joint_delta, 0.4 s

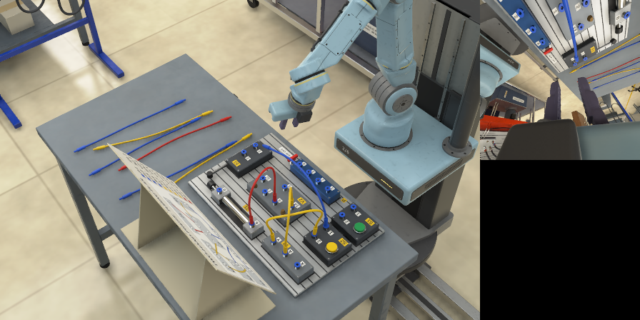R joints 17 5 24 114 -39 74 -77, 437 -12 244, 4 -25 -97, 95 -29 11, 26. Torso joints 455. Base. Camera 1201 881 1398, -37 -56 -74, -80 60 -5

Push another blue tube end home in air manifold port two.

R357535334478439566371500 B500500500
